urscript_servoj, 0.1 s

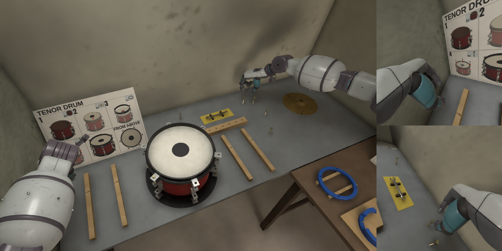R joints 79 74 -66 70 98 -39 -21, 759 -698 102, 7 1 -100, 99 14 7, 12, tips 21 35 153, 23 81 155, 9 54 93. L joints 104 38 -89 75 49 -69 73, 939 272 143, 0 0 -100, -89 -45 0, 32, tips 22 -32 153, 30 -84 155, 6 -84 154. Torso joints 479. Base. Camera 323 218 877, 47 -47 -75, -71 -70 0
servoj([1.3751, 1.2889, -1.1435, 1.2224, 1.7150, -0.6846, -0.3682]) # right
rq_move(229) # right
set_thumb([0.021, 0.035, 0.153]) # right
set_index([0.023, 0.081, 0.155]) # right
set_middle([0.009, 0.054, 0.093]) # right
servoj([1.8082, 0.6568, -1.5516, 1.3006, 0.8499, -1.2102, 1.2664]) # left
rq_move(187) # left
set_thumb([0.022, -0.032, 0.153]) # left
set_index([0.030, -0.084, 0.155]) # left
set_middle([0.006, -0.084, 0.154]) # left
set_torso([0.479])
set_base([0.000, 0.000, 0.0000])

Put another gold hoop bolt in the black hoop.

servoj([1.3816, 1.2983, -1.1772, 1.2661, 1.5671, -0.6391, -0.1343]) # right
rq_move(235) # right
set_thumb([0.021, 0.038, 0.153]) # right
set_index([0.023, 0.079, 0.155]) # right
set_middle([0.009, 0.054, 0.092]) # right
rq_move(188) # left
set_index([0.030, -0.085, 0.155]) # left
set_base([0.000, 0.000, -0.0003])
